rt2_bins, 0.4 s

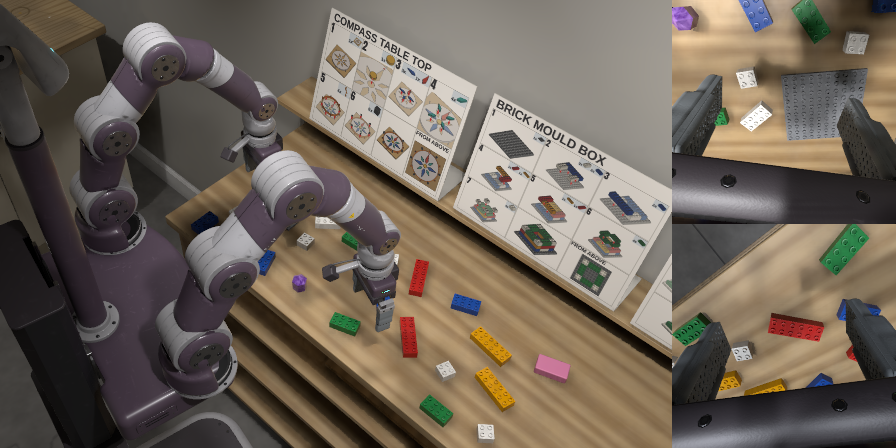R 421 -216 193, 1 1 -100, 18 98 1, 94. L 407 180 226, 0 0 -100, 0 100 0, 94. Base. Camera -165 -903 1448, 39 54 -75, 83 -56 2

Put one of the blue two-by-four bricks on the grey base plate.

0 130 130 128 128 128 128 0 130 130 127 128 129 128 0 153 154 160
